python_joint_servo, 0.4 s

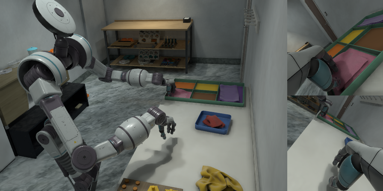R joints 53 31 -52 101 59 -61 -16, 647 21 68, 4 8 -100, 42 90 8, 41, tips 21 27 153, 30 88 155, 6 88 155. L joints 18 49 -8 101 -1 -83 81, 607 640 42, 10 22 -97, -40 -88 -24, 20, tips 21 -38 153, 30 -78 155, 6 -78 155. Torso joints 530. Base. Camera 842 -1306 1024, -21 87 -45, 98 20 -7
right.servo_j([0.923, 0.536, -0.901, 1.765, 1.028, -1.058, -0.282])
right.gripper.move(0.041)
right.move_thumb(0.021, 0.027, 0.153)
right.move_index(0.030, 0.088, 0.155)
right.move_middle(0.006, 0.088, 0.155)
left.servo_j([0.307, 0.864, -0.141, 1.754, -0.016, -1.453, 1.408])
left.gripper.move(0.020)
left.move_thumb(0.021, -0.038, 0.153)
left.move_index(0.030, -0.078, 0.155)
left.move_middle(0.006, -0.078, 0.155)
torso.move(0.530)
base.move(0.000, 0.000, 0.000)

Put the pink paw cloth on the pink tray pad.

right.move_thumb(0.021, 0.028, 0.153)
left.servo_j([0.305, 0.855, -0.146, 1.740, -0.029, -1.440, 1.415])
left.move_thumb(0.021, -0.038, 0.154)
left.move_index(0.030, -0.077, 0.155)
left.move_middle(0.006, -0.078, 0.154)
